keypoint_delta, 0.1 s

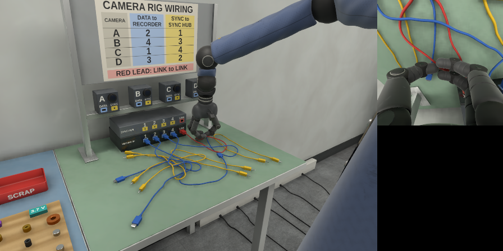R 74 469 1019, 0 98 18, -96 5 -27, 0, tips 0 -14 162, 15 1 157, -15 5 159. Base. Camera 1296, 1 38 93, 100 -2 0

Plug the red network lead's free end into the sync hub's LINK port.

R502505499499500500499500500t500506495i500498501m500500500 B500500500
